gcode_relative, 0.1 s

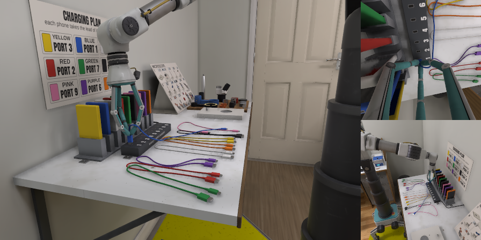R 580 -55 72, -11 4 -99, -78 62 11, 3, tips 0 -12 201, 5 1 200, -6 3 199. Base. Camera 214 562 286, 30 -92 -25, -95 -30 -2

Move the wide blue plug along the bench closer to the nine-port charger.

G91 G1 X0.0 Y0.0 Z0.0 A0.0 B0.0 C0.0 S0.3
M100 (thumb) 0.0 1.1 -0.5
